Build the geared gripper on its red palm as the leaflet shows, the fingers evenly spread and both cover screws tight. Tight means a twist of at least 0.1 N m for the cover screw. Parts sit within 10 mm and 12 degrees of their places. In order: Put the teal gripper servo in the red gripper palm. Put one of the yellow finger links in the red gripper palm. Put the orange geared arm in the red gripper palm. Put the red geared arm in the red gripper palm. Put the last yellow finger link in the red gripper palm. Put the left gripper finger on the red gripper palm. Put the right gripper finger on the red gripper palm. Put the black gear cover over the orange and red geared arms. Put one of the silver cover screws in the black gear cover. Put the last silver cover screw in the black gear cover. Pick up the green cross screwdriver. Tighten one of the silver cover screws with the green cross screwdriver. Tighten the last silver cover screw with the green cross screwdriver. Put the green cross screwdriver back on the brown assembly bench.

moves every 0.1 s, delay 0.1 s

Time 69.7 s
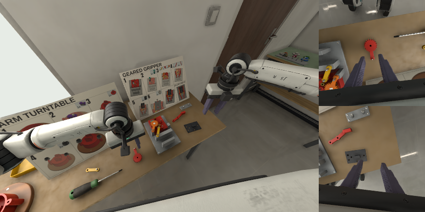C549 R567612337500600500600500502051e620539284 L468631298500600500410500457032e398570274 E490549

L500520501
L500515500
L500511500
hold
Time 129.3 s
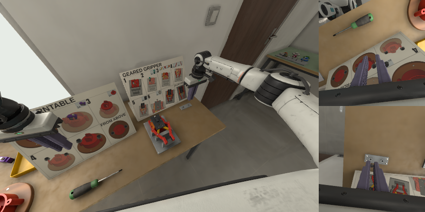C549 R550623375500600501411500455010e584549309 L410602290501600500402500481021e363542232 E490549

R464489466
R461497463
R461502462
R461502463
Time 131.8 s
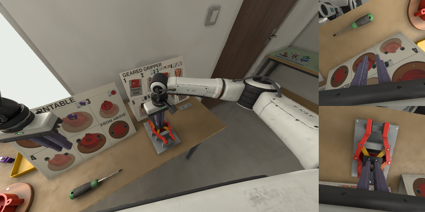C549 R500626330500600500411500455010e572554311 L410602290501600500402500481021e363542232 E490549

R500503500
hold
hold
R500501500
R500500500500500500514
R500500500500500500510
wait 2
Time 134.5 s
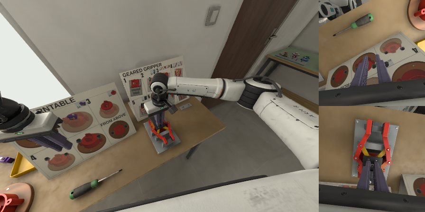C549 R500626330500600500410500456010e572554311 L410602290501600500402500481021e363542232 E490549

hold
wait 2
R501500500500500500514
R501500500500500500510
hold
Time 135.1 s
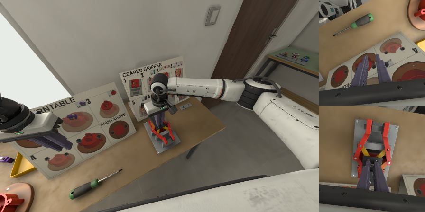C549 R500626330500600500410500456010e573555311 L410602290501600500402500481021e363542232 E490549

hold
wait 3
R499500500
hold
hold
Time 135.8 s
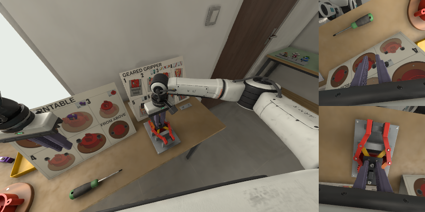C549 R500626330500600500410500456020e573555311 L410602290501600500402500481021e363542232 E490549

hold
R500490500
R503481499500500500540
R516478497
R530480495
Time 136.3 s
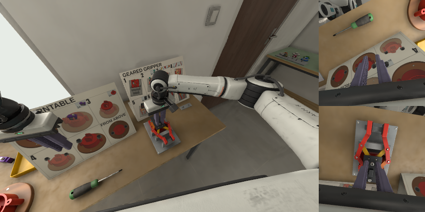C549 R500622329500600500410500456020e573553311 L410602290501600500402500481021e363542232 E490549

R541482493
R547485491
R549486491
R550487491
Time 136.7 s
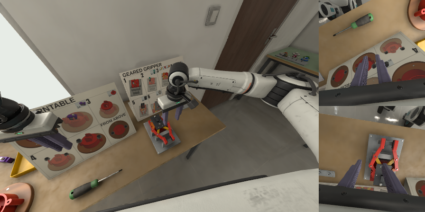C549 R517614326499600501410500456060e590549306 L410602290501600500402501481021e363542231 E490549

R550487491
R549486491
R549486491
R549487492
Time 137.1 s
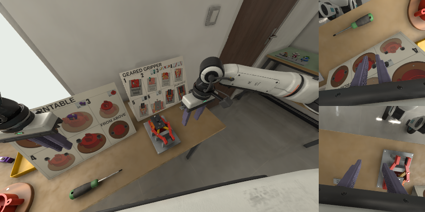C549 R539608322499600501410500456060e610545294 L410602290501600500402501481021e363542231 E490549

R546488492
R541488492
R531491494
R520494497
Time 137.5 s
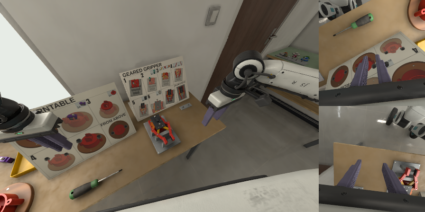C549 R559602318499600500410500456060e624540278 L410602290501600500402501481021e363542232 E490549

R510498499
hold
hold
hold
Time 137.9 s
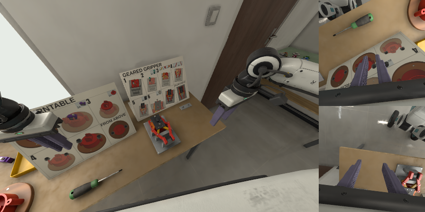C549 R565601317500600500410500456060e627539274 L410602290501600500402500481021e363542232 E490549

B499500505
B496500518
B492500536
R499499499 L499500499 B488500550
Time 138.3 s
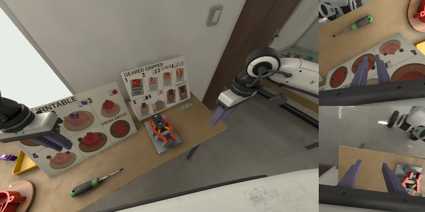C549 R565601317500600500410500456060e626539274 L410602290500600500402500481021e363542231 E490549

R498499500 B487499555
R499499500500499500500 L499500499 B488499551
B491499540
B495500522
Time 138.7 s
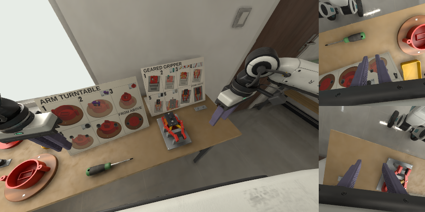C549 R565600317500600500411500455060e626539275 L409602290501600500402501481021e363542231 E490549

R501501500 L501500501
R501501500500501500500
L501500501
hold
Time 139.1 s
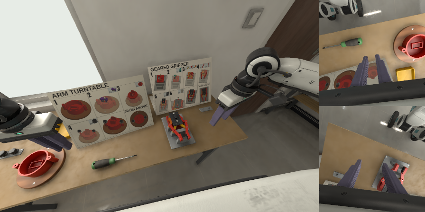C549 R565601317500600500410500456060e626539274 L409602290501600500402501481021e363542231 E490549

hold
hold
hold
L504504499501507497539
L509508498502515494500
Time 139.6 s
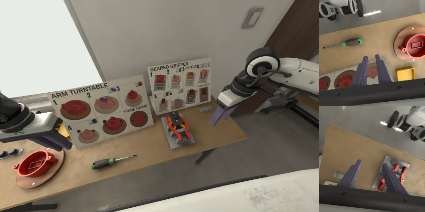C549 R565601317500600500410500456060e626539274 L410602290500600500402500481021e363542232 E490549

L514512497504522492500
L519515497506528490500
L521517497508532488500
L522518496510534488500
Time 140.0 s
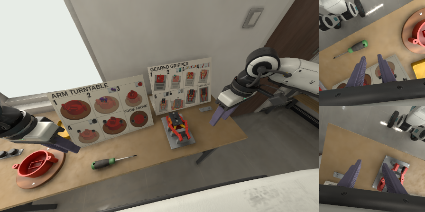C549 R565601317500600500410500456060e626539274 L416607289513599503402512514044e362543227 E490549

L522518496512534489500
L522518496514533489500
L522517496516533489500
L522516496518532489500
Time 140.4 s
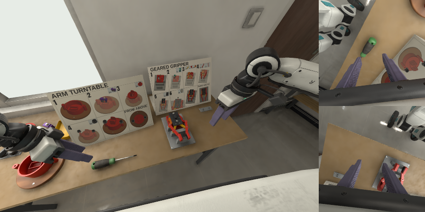C549 R565601317500600500410500456060e626539274 L425616287533594508425521563060e362542220 E490549

L520516497518529491500
L518514497517526492500
L513511497514520494500
L508507498510513496500
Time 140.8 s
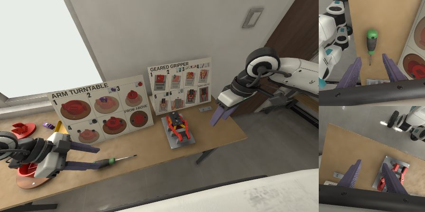C549 R565601317500600500410500456060e626539274 L435623286551585512464509593060e362543216 E490549

L505503499505506498500
hold
hold
L500500500500500500500
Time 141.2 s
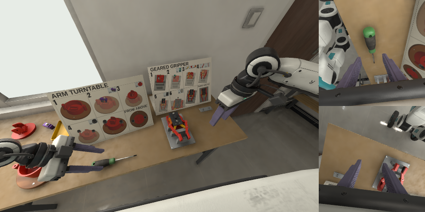C549 R565601317500600500410500456060e626539274 L437624285556582514475501597060e362543216 E490549

hold
L500502500500500500488
L504511501
L508521502
L510527504
L511529503
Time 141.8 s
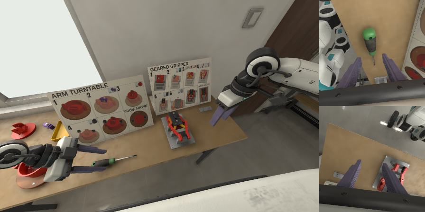C549 R565600317500600500410500456060e626539274 L438628285556582514475501597060e362546218 E490549

L509523503e503512513
L507515502
L504507501
hold
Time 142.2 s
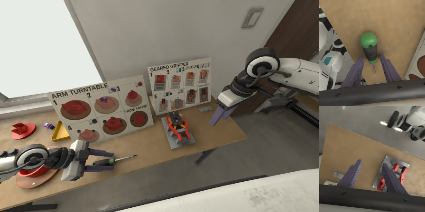C549 R565601317500600500410500456060e626539274 L443639287556581514475501597048e364552224 E490549

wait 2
L499500500500500500460
L499500500500500500460
L500500500500500500460
L500500500500500500460
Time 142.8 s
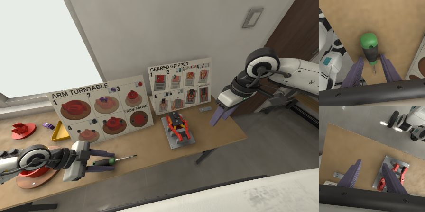C549 R565601317500600500410500456060e626539274 L443640287556582514475501597043e364553224 E490549

L500500500500500500490
L500500500500500500490
L500500500500500500490
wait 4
L500490500
L498478500
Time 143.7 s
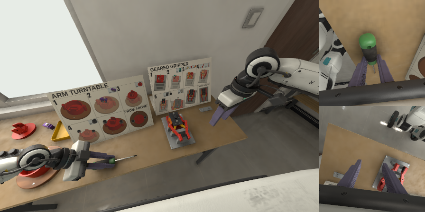C549 R565601317500600500410500456060e626539274 L443640287556582514475501597027e364553224 E490549

L495465499
L494456498501502501500
L501452501506508502500
L510453505512514504500
